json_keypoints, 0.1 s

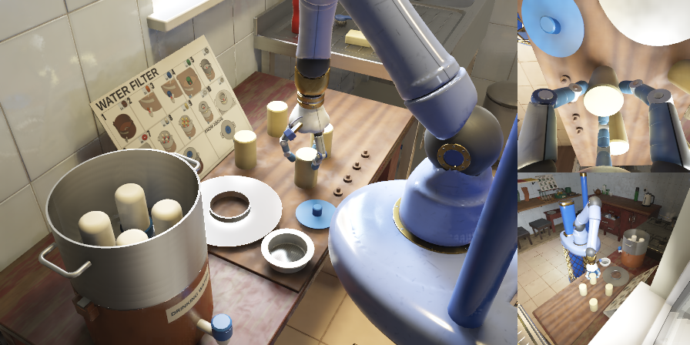R 433 -105 91, 0 0 -100, 94 -34 0, 52, tips 0 -34 146, 29 17 147, -30 17 146. Base. Camera -148 672 805, 54 -57 -62, -73 -68 -1
{"arm": {"points": [433.5, -105.2, 210.7, 399.6, -93.0, 90.7, 467.2, -117.5, 90.7], "thumb": [0.0, -34.2, 146.5], "index": [29.1, 16.7, 146.6], "middle": [-29.8, 16.7, 146.4]}, "base": [0.0, 0.0, 0.000]}

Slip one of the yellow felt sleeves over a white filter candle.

{"arm": {"points": [433.6, -105.0, 219.7, 406.6, -95.4, 99.7, 460.4, -114.9, 99.7], "thumb": [0.0, -25.4, 144.4], "index": [17.3, 10.2, 142.8], "middle": [-19.0, 10.8, 143.1]}, "base": [0.0, 0.1, 0.000]}
